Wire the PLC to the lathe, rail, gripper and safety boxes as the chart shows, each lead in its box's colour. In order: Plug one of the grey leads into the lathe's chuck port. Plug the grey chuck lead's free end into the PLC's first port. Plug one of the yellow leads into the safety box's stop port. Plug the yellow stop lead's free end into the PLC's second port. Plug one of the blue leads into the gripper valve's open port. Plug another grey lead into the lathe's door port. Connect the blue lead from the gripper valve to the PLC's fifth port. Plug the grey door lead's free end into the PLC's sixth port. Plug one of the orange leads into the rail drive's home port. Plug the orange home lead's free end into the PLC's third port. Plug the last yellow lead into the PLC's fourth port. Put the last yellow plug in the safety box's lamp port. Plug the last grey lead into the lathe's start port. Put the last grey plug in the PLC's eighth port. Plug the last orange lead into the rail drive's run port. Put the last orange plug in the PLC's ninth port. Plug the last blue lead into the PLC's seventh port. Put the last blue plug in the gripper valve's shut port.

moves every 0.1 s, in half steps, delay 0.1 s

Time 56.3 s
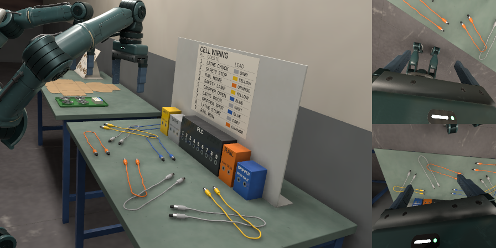C517 R461553505499600500429499571110e423528447 L406556574500600500571500430110e335522587

hold
R500496500 L500496500
R500484500e500484500 L500484500e500484500
R500468500e500466500 L500468500e500466500
R500454500e499456503 L500454500e502458499
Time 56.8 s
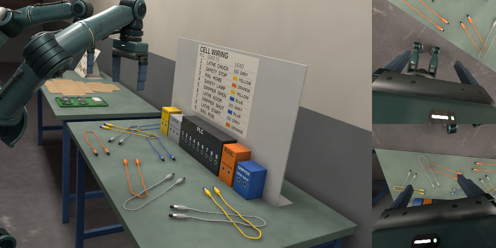C517 R461551505499600500429499571110e423527447 L406553574500600500571500430110e335521587

R500450500e498456505 L500450500e503460496
R500456500e499458503 L500456500e501460497
R500460500e500460500 L500460500e500460500
R500460500e500460500 L500460500e500460500
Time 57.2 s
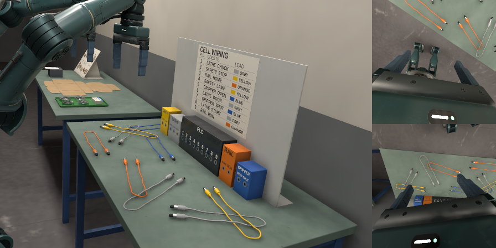C517 R461540505499600500429499571110e423517448 L406543574500600500571500430110e335512586

R500462500e502460499 L500462500e500460500
R500462500e502462499 L500462500e499460503
R500464500e501462497 L500464500e499460503
R500476500e502468495 L500476500e497464504
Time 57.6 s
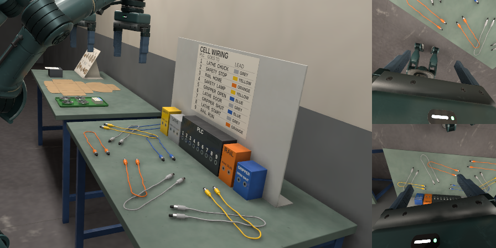C517 R461531505499600500429499571110e423508448 L406534574500600500571500430110e335503586

hold
hold
hold
hold
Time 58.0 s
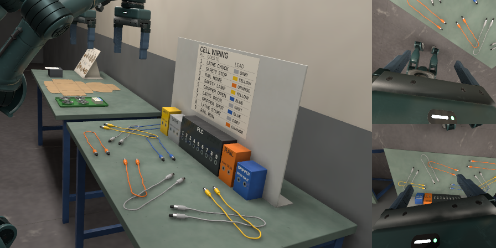C517 R461530505499600500429499571110e423504447 L406532574500600500571500430110e335498587

L500498500
B501500499
B508501494
B520503486
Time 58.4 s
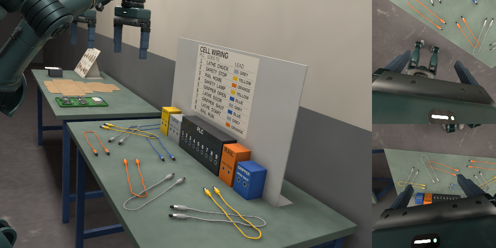C517 R461529504500600500429499571110e423504447 L407532574500600500571500430110e335498587

B533505476
B544506468
B553506461
B558506457
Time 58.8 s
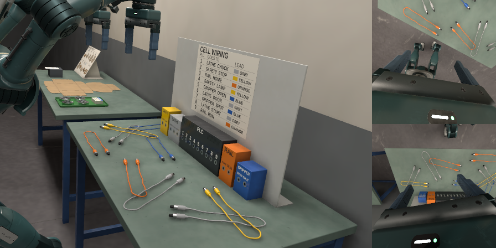C517 R470529506500600501435499576110e427504451 L421532580501600500565500424110e349498597

B560507455
R500500500 B560507456
B556507459
B549506464
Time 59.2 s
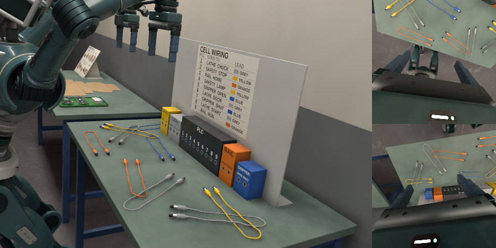C517 R486529507500600501446499584110e435504458 L448532587500600500554500416110e378498613

B541505470
B529503478
B516502487
hold
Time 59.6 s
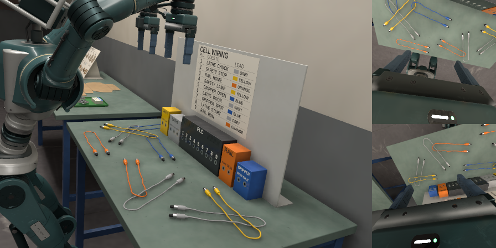C517 R496530507499600500454499589110e441504463 L465532589500600500547500412110e399498622

hold
hold
hold
hold
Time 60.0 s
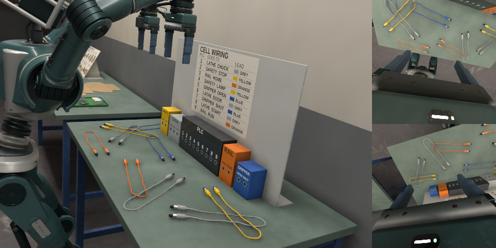C517 R495529506500600501454499589110e442504463 L464532589500600500547500412110e400498623

hold
hold
hold
R501504497500504500500
R502510492500510500500
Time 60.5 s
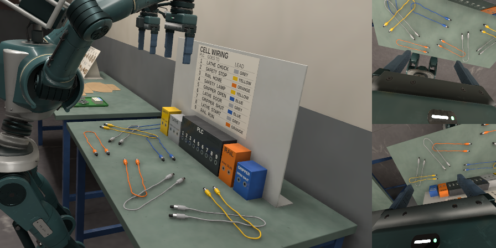C517 R495529506500600501454499589110e442504463 L464532589500600500547500412110e400498623

R506516485503518501500
R506522478504524500500
R508530473504532500500e501528472
R509540472503538501500e503534469
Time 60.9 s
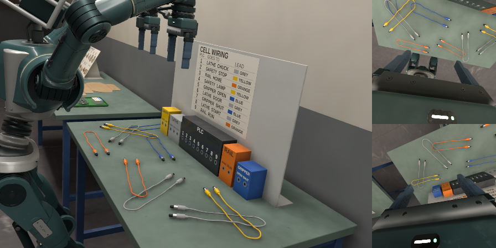C517 R496533503500600502466498594110e441507460 L464532589500600500547500412110e401498623

R511548471505544502500e501538465
R508554470506550503500e500544463
R508562473506554503500e502552462
R508570477507556505500e502558462
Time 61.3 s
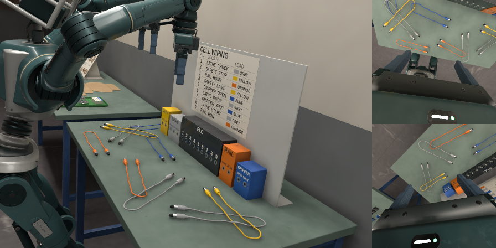C517 R498543497500600506499494600110e441515452 L464532589500600500547500412110e401498623

R506576485510558506500e503564464
R503578494511558508500e502568467
R501582502511560508500e505572472
R498582513510560510500e504576475
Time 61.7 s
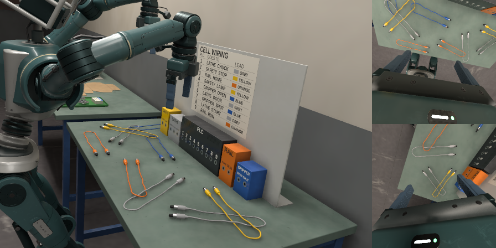C517 R499560494499599514542488590110e442529444 L464532589500600500547500412110e401498623

R498580524511558512500e512578484
R496576534513556511500e509580488
R495570544515554510500
R493562552517550509500
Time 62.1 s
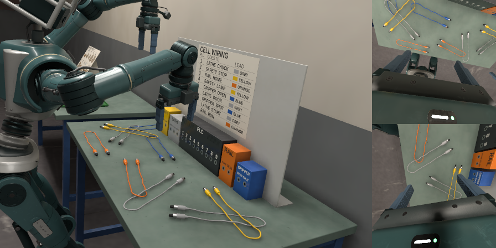C517 R498578499499597523578486561110e444547440 L464532589500600500547500412110e401498623

R491554558516546512500e516574507
R491546562516542512500e513562511
R490536565518538511500e512560514
R486530565516534512500e514558517
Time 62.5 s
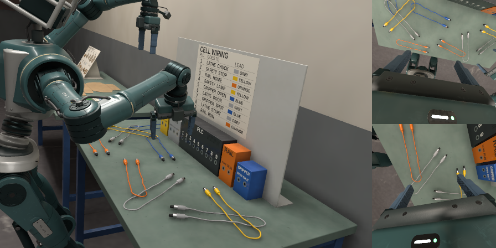C517 R497590511501594534595488528110e447563441 L464532589500600500547500412110e401498623

R487522562515530510500e512550518
R487516558515524510500e513540520
R486512549512520509500e510538517
R489506538509516509500
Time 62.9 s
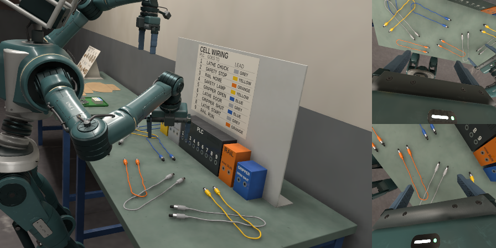C517 R493595525502589545600495504110e450574445 L464532589500600500547500412110e401498623

R492504530507512505500
R493502520506506503500
R497500511
hold
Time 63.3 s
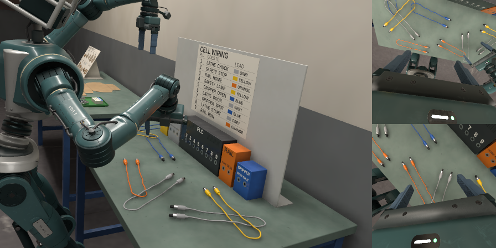C517 R491596532503587550600500495110e451578448 L464532589500600500547500412110e401498623

hold
hold
hold
R502530499500516500460 L480510525500500500460
R503560498500530500460e471514484 L456522552500500500460
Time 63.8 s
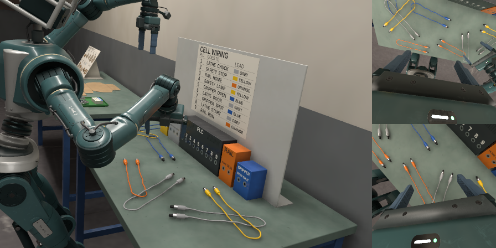C517 R492597533504586550600500493110e451579448 L464533589500600500547500412110e401498623

R504570500499534498460e470522487 L441526570500500500460
R504574500499536498460 L435528577
R506576499500536500460 L435530577e432502579
R506574499500536500460 L435532577500500500460e429506574
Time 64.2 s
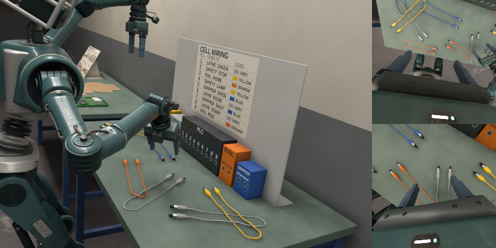C517 R492613532517587547594500467075e445583445 L451539605501600500547500412100e389497640

R505564497500532500460 L435530577500500500460e431514569
R503552498500524500466 L435530580499500503460e430522567
R502528499499514498500 L435530580499500503460e429528562
L435532577501500502460e429534558
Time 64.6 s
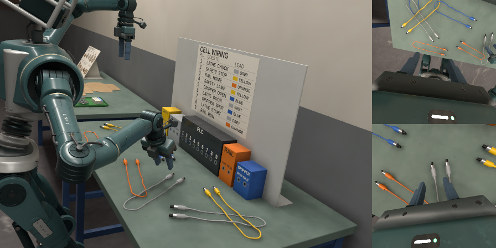C517 R493626532526587543585500448039e440589445 L437546623501600499547499412064e373500656

L435532577501500502468e427540554
L436530579e427546550
L435530580e425552546
R500500500 L435530577e426556539
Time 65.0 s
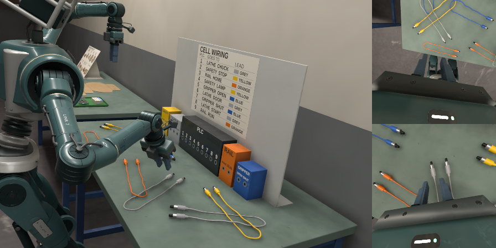C517 R493626532527587542585500447028e440590445 L422553640500600500547499412029e356509669

L435530577e427562534
L436530579
L438530578e439582530
L441530574
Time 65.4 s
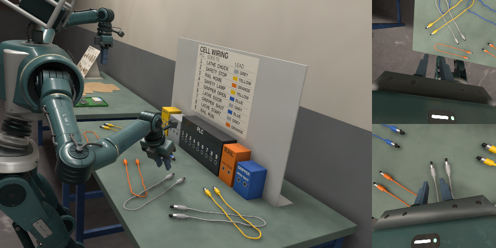C517 R493626532527587542585500447028e440590445 L408560658500600499547499412028e340523677

L452524561
L464516543
L482506521
L495500507502500499500
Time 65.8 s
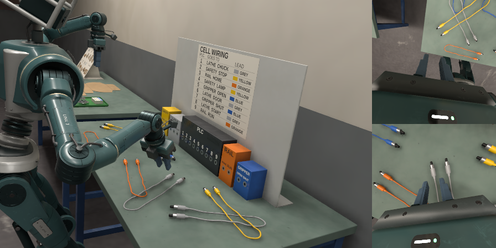C517 R493626532527587542585499447028e440590445 L398565669500600499547499412028e330538680

hold
hold
R508512514
R517526527
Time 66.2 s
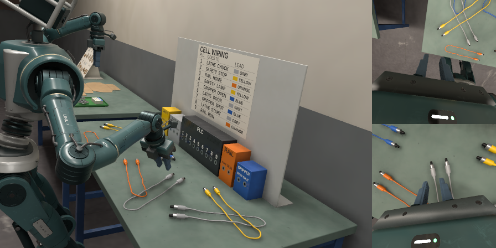C517 R493627532527587542585499447028e440590445 L398565670501600500547500412028e329539680

R520532532
R517536530
R513538523
R509536516500498500500
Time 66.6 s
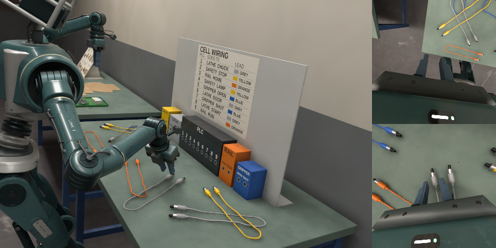C517 R497634539527587542585500447028e443597452 L398565670501600500547500412028e329539680

R506530510
R503520505
R501510502
hold
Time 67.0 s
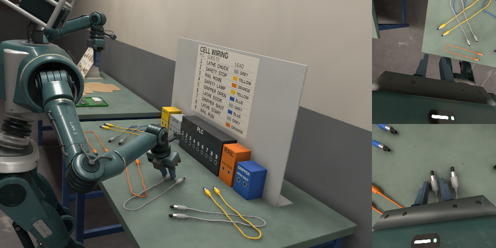C517 R498640541526587542585500448028e443601455 L398565670501600500547500412028e329539680

hold
hold
hold
R500502500
R500504500
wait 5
R500504500500500500472
hold
hold
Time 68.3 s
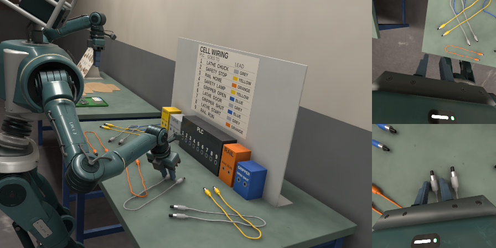C517 R498640541526587543585500448027e443601455 L398565670501600500547500412028e329539680

hold
hold
hold
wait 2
R502478499500502500500
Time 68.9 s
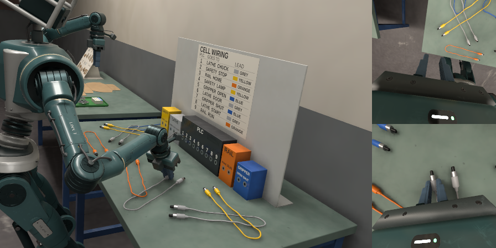C517 R498640541526587543585500448013e443601455 L398565670501600500547500412028e329539680

R502450499500504500500
R499424507500508500500
R495410516498512501500
R491412537500514500500
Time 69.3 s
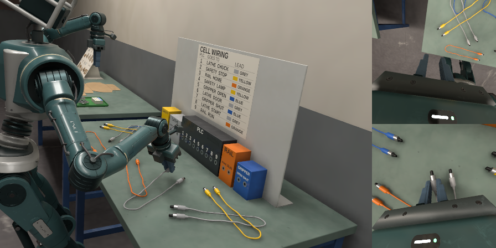C517 R498630541528587542583500445013e446599455 L398565670501600500547500412028e329539680

R485424559500514500500
R479444578500514500500
R475464590500514500500
R471480596500514500500
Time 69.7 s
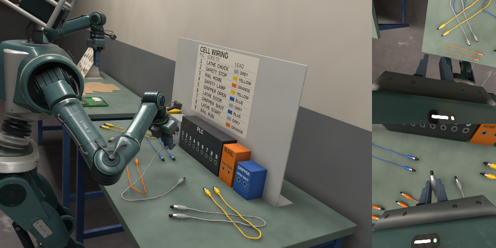C517 R495614553532587538577500436013e457601469 L398565670501600500547500412028e329539680

R473492600502514499500e539502599
R473498600502514499500e543478586
R472500598502514499500e544464583
R473500600502514499500e540458588
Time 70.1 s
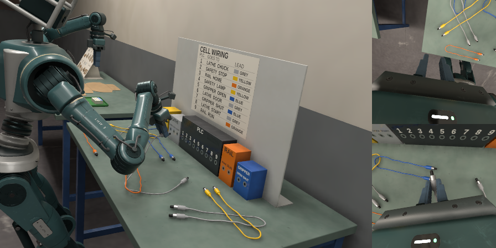C517 R489611575536587534570500428013e467601492 L398565670501600500547500412028e329538680

R473500600501514502500e533452592
R472502598501512502500e525448594
R472502598502512499500e516448594
R475506599502514499500e504452598
